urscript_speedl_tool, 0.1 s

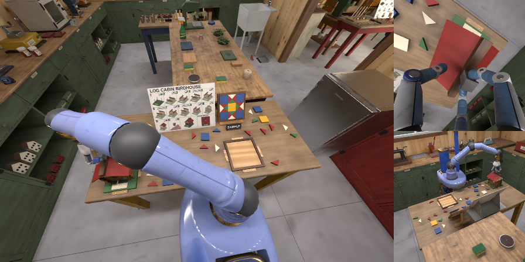R -419 563 255, -3 100 -1, -99 -3 -13, 41, tips 0 -35 147, 18 18 142, -17 19 141. Base. Head -8 55. Camera 771, 0 82 57, 100 0 0

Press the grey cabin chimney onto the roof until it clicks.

speedl(in_tool([0.000, 0.000, 0.000, 0.00, 0.00, 0.00]), a=5)
rq_move(170)
set_thumb([0.000, 0.000, 0.000])
set_index([0.024, 0.009, 0.011])
set_middle([-0.029, 0.000, 0.011])
set_base([0.000, 0.000, 0.00])
set_head([0.00, 0.00])
